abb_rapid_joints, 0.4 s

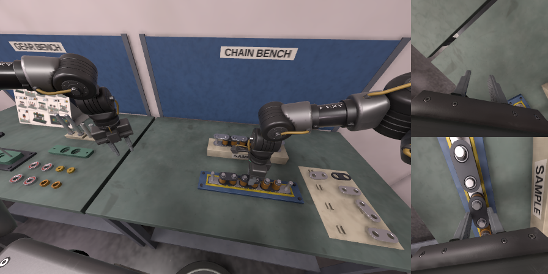R joints 107 13 -113 108 -67 9 93, 477 -100 71, 0 0 -100, 100 3 0, 36. L joints 135 55 -131 121 -76 19 11, 431 404 171, 0 0 -100, 68 -73 0, 39. Torso joints 708. Base. Camera 133 17 562, 74 15 -66, 20 -98 0
T_ROB_R: MoveAbsJ [106.7,12.8,-112.7,108.4,-67.3,9.4,92.5], vmax, fine, tool0;
T_ROB_R: g_MoveTo 35.6;
T_ROB_L: MoveAbsJ [135.2,55.4,-131.1,120.6,-76.1,19.5,11.5], vmax, fine, tool0;
T_ROB_L: g_MoveTo 39.1;
Set_torso [707.8];
Set_base [0.0,0.0,0.0];

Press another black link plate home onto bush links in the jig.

T_ROB_R: MoveAbsJ [106.4,12.8,-112.9,108.4,-67.2,9.1,92.5], vmax, fine, tool0;
T_ROB_R: g_MoveTo 0.0;
